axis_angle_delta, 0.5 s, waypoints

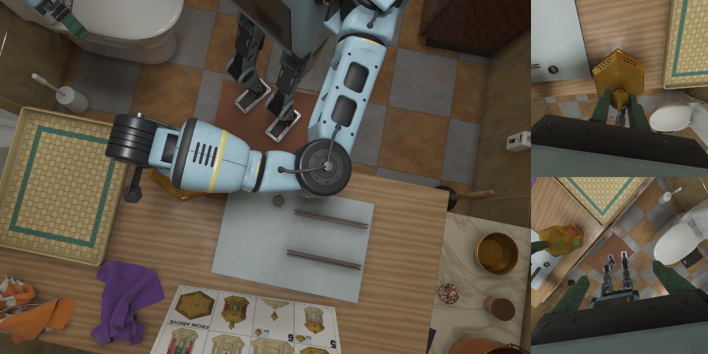R 414 -123 429, 0 0 -100, 0 -100 0, 110. L 484 146 241, 0 0 -100, 23 -97 0, 29. Base. Camera 431 386 1028, -9 -8 -99, -68 73 0

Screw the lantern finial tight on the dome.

right position: 0.0 0.0 0.0
left position: 0.0 0.0 0.1; rotation: 0.00 -0.20 -0.98 0.3; gripper: 3.9
base: 0.0 0.0 0.0
